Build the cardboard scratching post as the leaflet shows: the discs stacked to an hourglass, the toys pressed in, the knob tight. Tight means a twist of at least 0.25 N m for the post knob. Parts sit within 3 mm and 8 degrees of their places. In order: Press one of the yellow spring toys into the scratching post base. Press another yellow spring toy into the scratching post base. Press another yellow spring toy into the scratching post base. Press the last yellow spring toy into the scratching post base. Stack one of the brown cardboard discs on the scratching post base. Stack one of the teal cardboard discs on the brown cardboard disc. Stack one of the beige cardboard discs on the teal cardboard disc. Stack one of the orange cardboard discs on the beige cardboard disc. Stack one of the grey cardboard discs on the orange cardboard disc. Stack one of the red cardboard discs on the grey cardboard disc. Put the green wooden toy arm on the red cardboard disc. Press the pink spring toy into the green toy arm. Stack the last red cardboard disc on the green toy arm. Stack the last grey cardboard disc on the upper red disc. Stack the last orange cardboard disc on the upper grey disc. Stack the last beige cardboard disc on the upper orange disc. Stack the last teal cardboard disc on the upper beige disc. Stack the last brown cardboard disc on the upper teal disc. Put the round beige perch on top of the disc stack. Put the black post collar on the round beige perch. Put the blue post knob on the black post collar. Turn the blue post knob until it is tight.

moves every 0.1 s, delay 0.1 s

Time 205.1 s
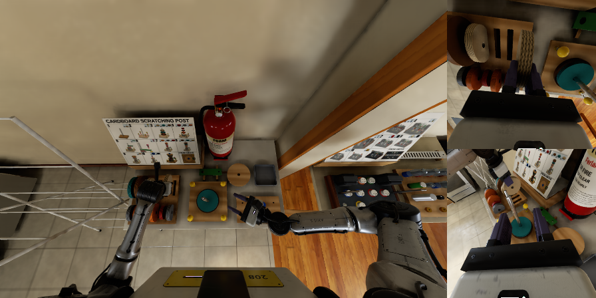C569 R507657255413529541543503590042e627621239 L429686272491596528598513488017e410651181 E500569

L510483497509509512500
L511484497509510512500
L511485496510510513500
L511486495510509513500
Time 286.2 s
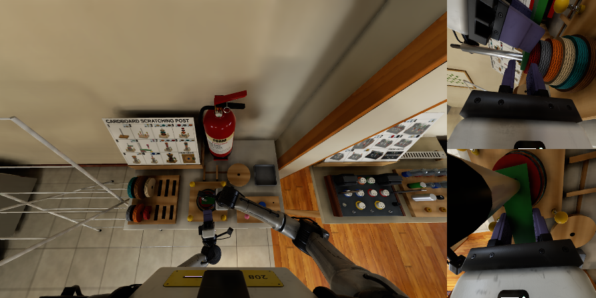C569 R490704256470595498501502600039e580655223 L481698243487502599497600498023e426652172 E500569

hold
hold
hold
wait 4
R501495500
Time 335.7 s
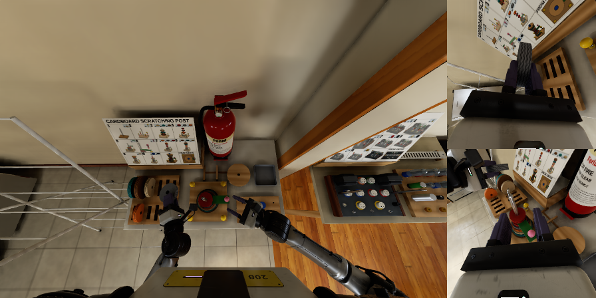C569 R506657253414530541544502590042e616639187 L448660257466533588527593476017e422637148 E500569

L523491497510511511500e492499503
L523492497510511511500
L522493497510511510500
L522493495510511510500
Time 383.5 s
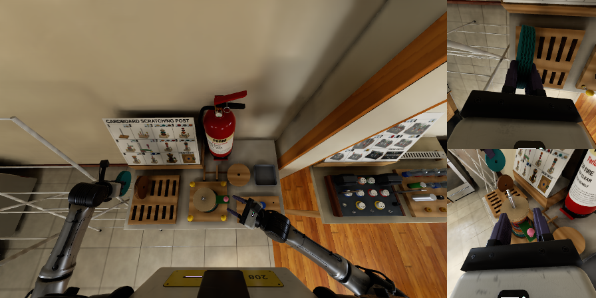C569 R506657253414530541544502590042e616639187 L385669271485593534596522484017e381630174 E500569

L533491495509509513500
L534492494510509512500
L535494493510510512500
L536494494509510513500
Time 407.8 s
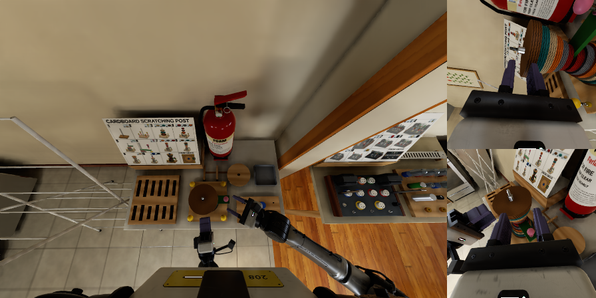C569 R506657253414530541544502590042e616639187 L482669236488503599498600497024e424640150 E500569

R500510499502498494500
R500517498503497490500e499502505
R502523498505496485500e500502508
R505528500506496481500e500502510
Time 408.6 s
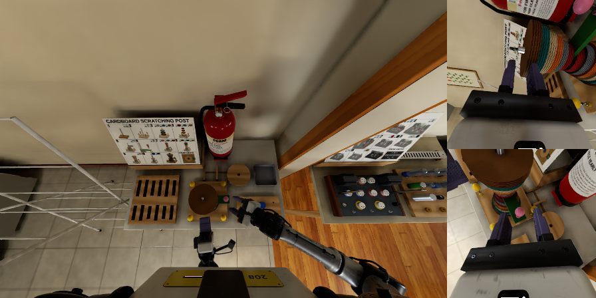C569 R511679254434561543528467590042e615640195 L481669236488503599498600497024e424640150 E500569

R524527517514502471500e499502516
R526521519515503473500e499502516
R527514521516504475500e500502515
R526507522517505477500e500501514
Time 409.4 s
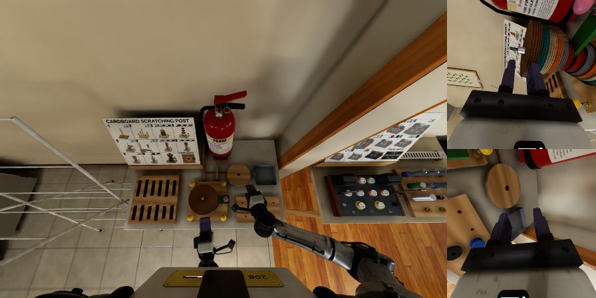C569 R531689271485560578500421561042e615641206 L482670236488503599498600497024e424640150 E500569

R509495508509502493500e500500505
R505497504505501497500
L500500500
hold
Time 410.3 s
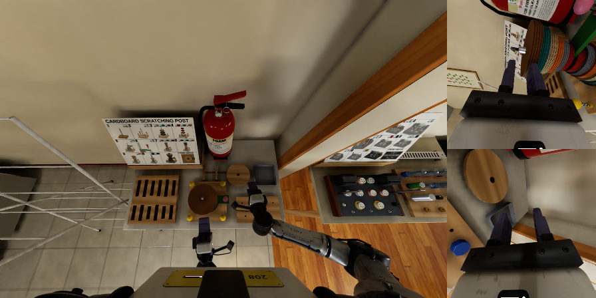C569 R531692275491554584496416554042e611644208 L479668235492502600497600498024e419639150 E500569

R485526507500502500540 L486494496500507500500
R489527507500502499540 L487493496500507500500
R490528507500502500539e480510507 L487493496500507500500
R490528506 L487493496500507500500
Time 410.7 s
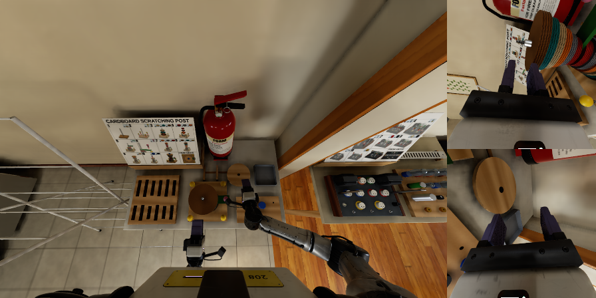C569 R526704278494554584498416554074e602649209 L473666233502502600497600498024e407634151 E500569

R491527506499501500500 L488494496500507500500
R492528504499502500500 L493497497
R494526504500502500500 L497499498
R498517502
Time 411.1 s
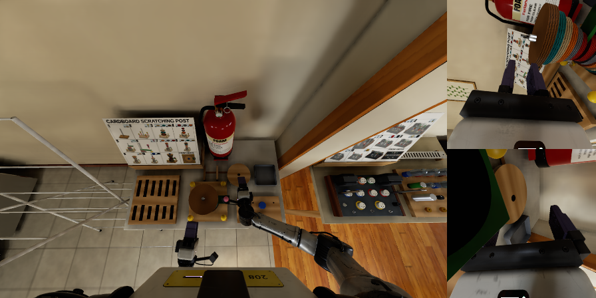C569 R522716281496554584499416554094e593653211 L470664232509502600497600498024e401632152 E500569

R500506501
hold
hold
hold
hold
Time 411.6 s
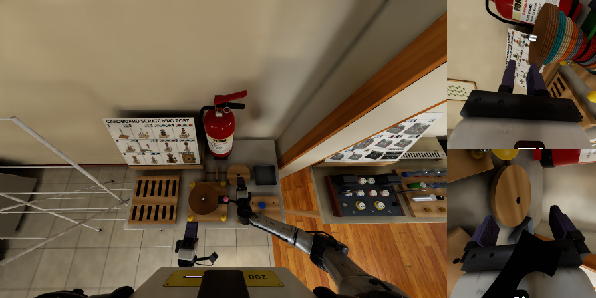C569 R522717281496554584499416554094e592653211 L470664232509502600497600498024e401631152 E500569

R501501500
R500503501
R500505502
R500506503
R500506502
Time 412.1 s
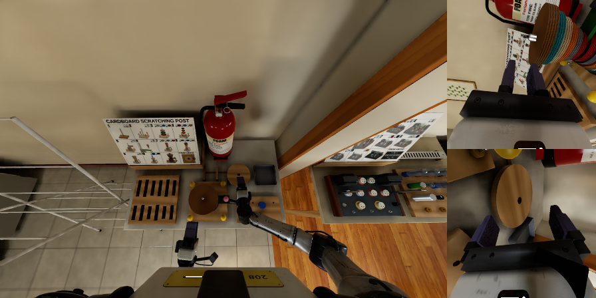C569 R522719282496554584499416554094e591654211 L470664232509502600497600498024e401631152 E500569

R500505502
R500505502501501500500
R500505502
R499505501500500500500
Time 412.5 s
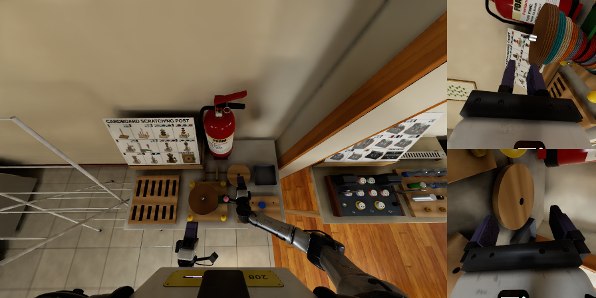C569 R522721282497553585500415553094e590654212 L470664232509502600497600498024e401631152 E500569

R499505502
R500505502
R500505502
R500504502502500500500
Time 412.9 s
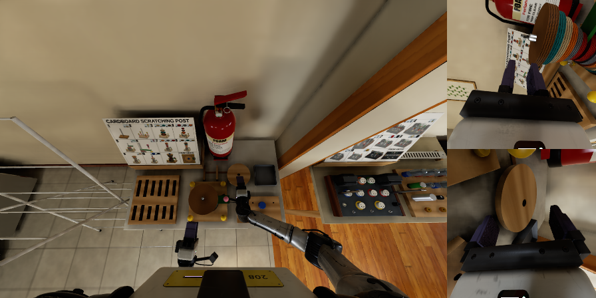C569 R522724283496553585500415553094e588654212 L470664232509502600497600498024e401631152 E500569

R500502503503500500500
R500500501499500500500
R500500501
hold
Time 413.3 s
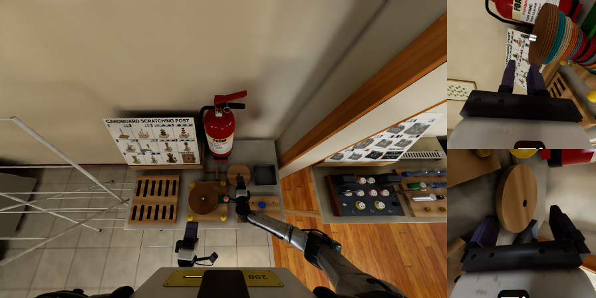C569 R522724283496553584500415553094e588655212 L470664232509502600497600498024e401632152 E500569

hold
hold
hold
R500500500501500500500
R500499501502500500500
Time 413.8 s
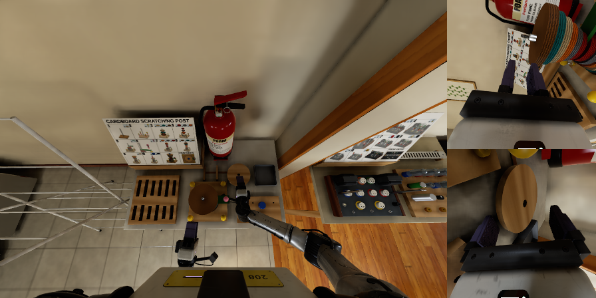C569 R522724283496553585500415553094e588655212 L470664232509502600497600498024e401631152 E500569

R500498502504500500500
R500498503505500500500
R500498503505500501500
R500498503505500501500
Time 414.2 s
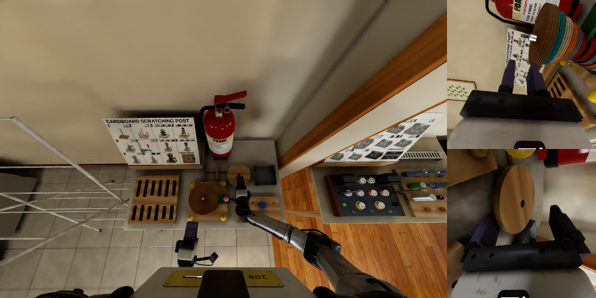C569 R522723284496548588500412548094e587655212 L470664232509502600497600498024e401631152 E500569

R500499503505500500500
R500500504505500500500
R500499505506500500500
R500498505509500500500
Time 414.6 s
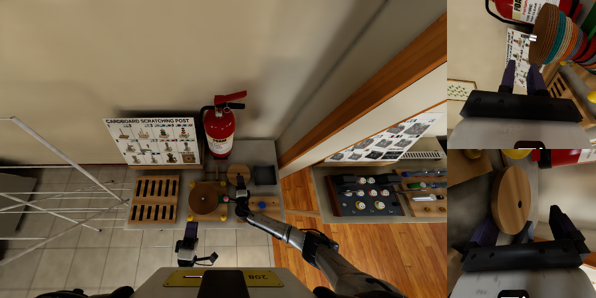C569 R522722286496541591500409541094e586655213 L470664232509502600497600498024e401631152 E500569

R500498505510500501500
R500499504507500501500
R500499505504500500500
R500500505503500500500
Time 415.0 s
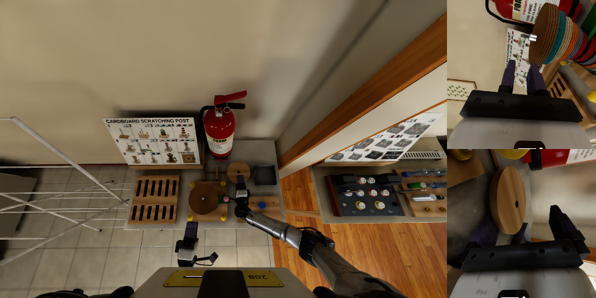C569 R522722288496530595501405530094e583656215 L470664232509502600497600498024e401631152 E500569

R500500505503500500500
R500499504502500500500
R501499503502500500500
hold
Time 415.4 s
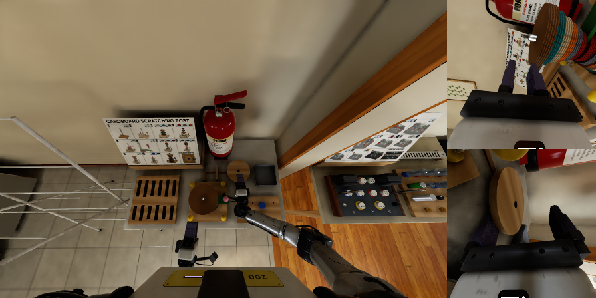C569 R522721290496527596501404527094e582656216 L470664232509502600497600498024e401631152 E500569

R500500501
hold
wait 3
R500500501
R500500503
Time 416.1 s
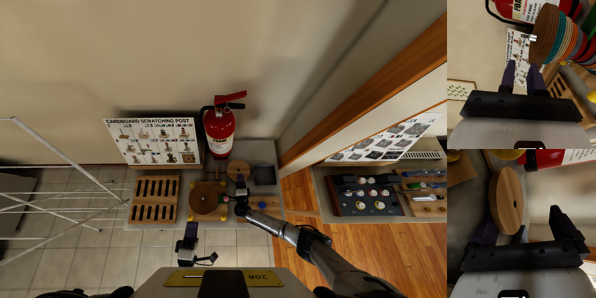C569 R522721290496526596501403526094e582656216 L470664232509502600497600498024e401631152 E500569

R500500504501500500500
R500500505
R500500504
R500500504501500500500
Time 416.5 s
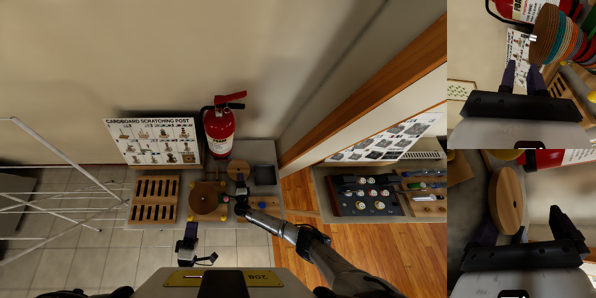C569 R522721292496525597501403525094e581656217 L470664232509502600497600498024e401631152 E500569

R500499505
R499499506
R499499507
R500500506
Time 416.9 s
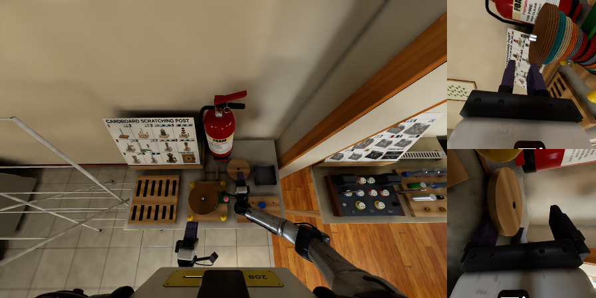C569 R522721294495525597501403525094e580656218 L470664232509502600497600498024e401631152 E500569

R501500505
R500500505
R500500504
hold
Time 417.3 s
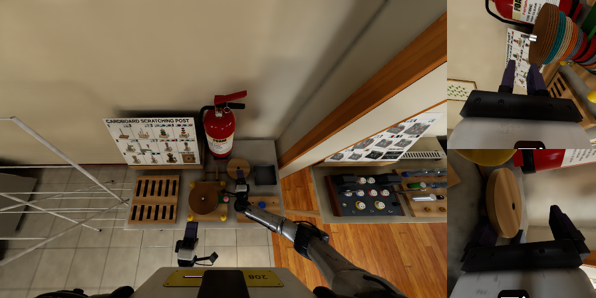C569 R522721296496524597501403525094e580656220 L470664232509502600497600498024e401631152 E500569

hold
R500500500
R500500502
R499500504
R499500505
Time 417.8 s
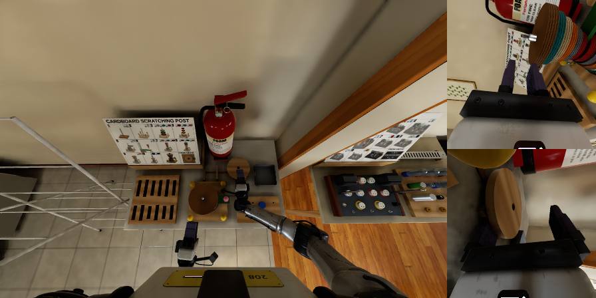C569 R522721297496524597501403525094e580656220 L470664232509502600497600498024e401631152 E500569

R500499505
R500499505
R500500505
hold
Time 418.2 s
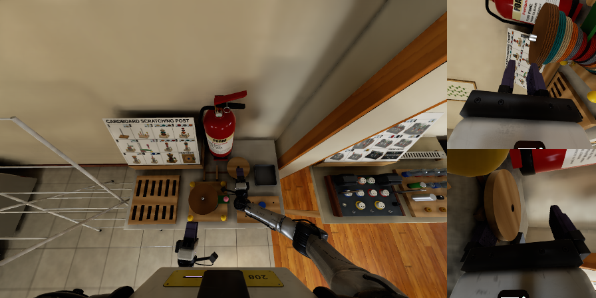C569 R522721299495525597501403525094e579656221 L470664232509502600497600498024e401631152 E500569

R500500502
hold
R500500500
hold
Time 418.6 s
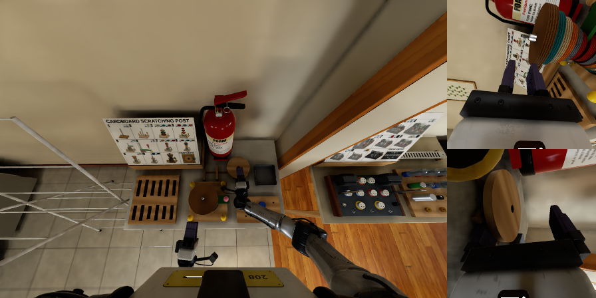C569 R522721300496524597501403524094e579656222 L470664232509502600497600498024e401631152 E500569

hold
R500500500500500500492
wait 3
R500500500500500500492
R500500500500500500492
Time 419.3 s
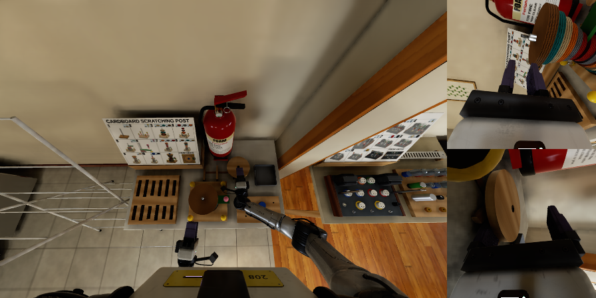C569 R522721300496524597501403525082e579656222 L470664232509502600497600498024e401631152 E500569

R500500500500500500492
R500500500500500500492
R500500500500500500492
R500500500500500500492
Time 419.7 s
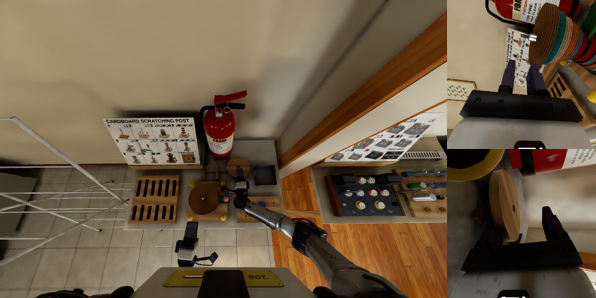C569 R522721300496524597501403525066e579656222 L470664232509502600497600498024e401631152 E500569

R500500500500500500492
R500500500500500500492
R500499500500500500492
R500499500500500500492
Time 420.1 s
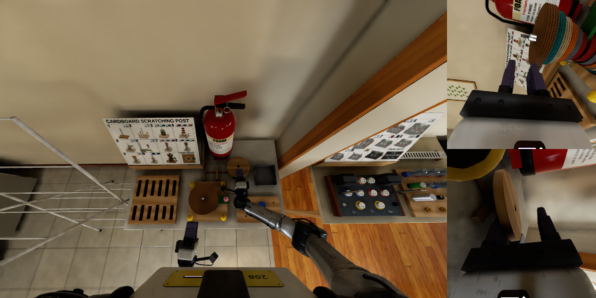C569 R522721300496524597501403525051e579656222 L470664232509502600497600498024e401631152 E500569

R500500500500500500492
R500500500500500500492
R500500500500500500492
R500500500500500500492
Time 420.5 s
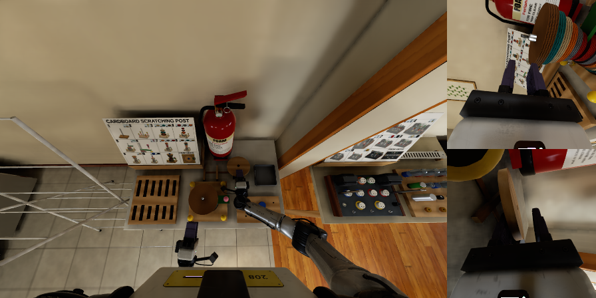C569 R522721300495525597501403525035e579656222 L470664232509502600497600498024e401631152 E500569

R500500500500500500492
R500500500500500500492
R500500500500500500492
R500500500500500500492
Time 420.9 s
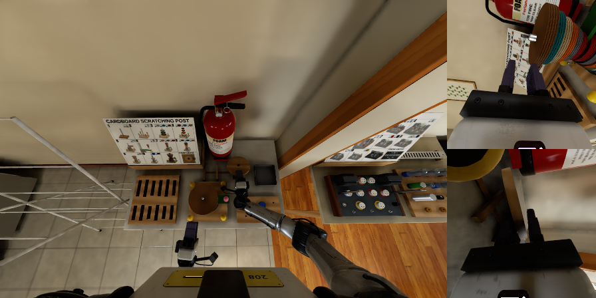C569 R522721299496525597501403525019e579656221 L470664232509502600497600498024e401631152 E500569

R500500500500500500492
R500499500500500500493
hold
hold
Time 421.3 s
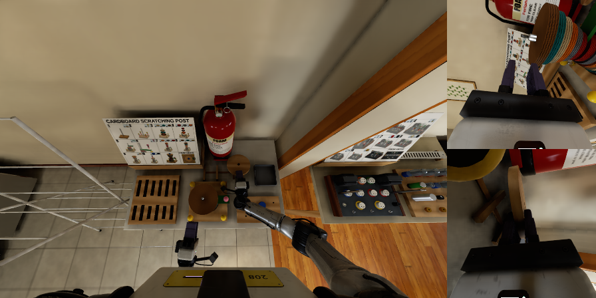C569 R522721299496525597501403525014e579656221 L470664232509502600497600498024e401631152 E500569

R500500500501500500494
hold
hold
R502494499
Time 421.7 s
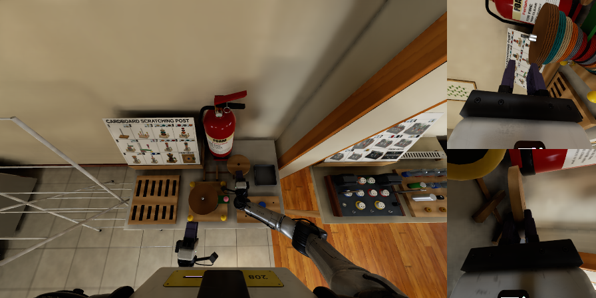C569 R522721299495524597501403525014e579656221 L470664232509502600497600498024e401631152 E500569

R504488496
R507484493501498500500
R508481490502496501500
R509475488502496501500
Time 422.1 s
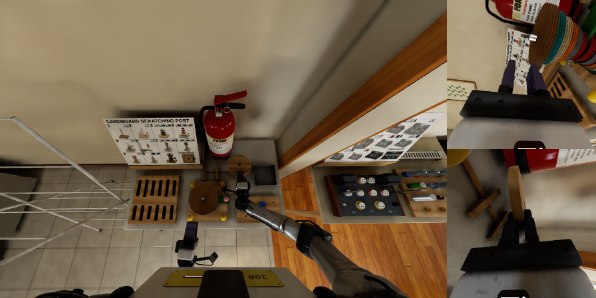C569 R524716297494524597501403524014e587654219 L470664232509502600497600498024e401631152 E500569

R509470486502495501500e533489493
R507467486503495501500
R505467488503495501500
R503467487503494501500
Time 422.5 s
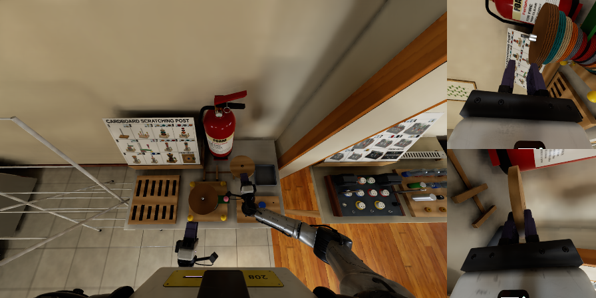C569 R527703291487521597501402522014e600650215 L470664232509502600497600498024e401631152 E500569

R501466486503494501500
R500465485503494501500
R497466484503494501500
R495466483503494501500
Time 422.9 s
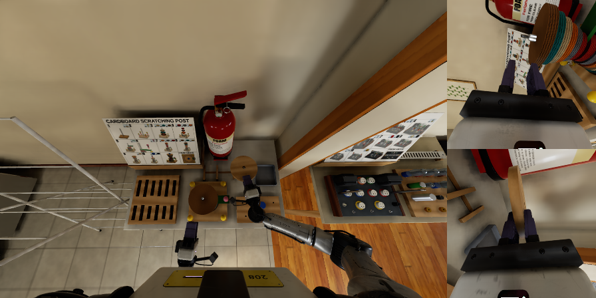C569 R527688285478518596500402519014e610644212 L470664232509502600497600498024e400631152 E500569

R493467482503493501500e516489498
R491468482503493501500
R490469482504493501500
R486471481504493501500
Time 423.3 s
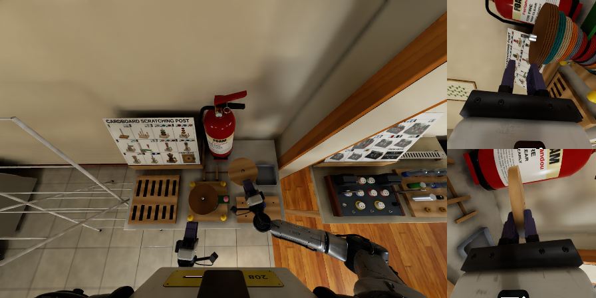C569 R524674277468514594500401515014e616640210 L470664232509502600497600498024e401632152 E500569

R483472481503493501500
R480473482503493501500
R478475481503492502500
R476477480504492502500e496504501
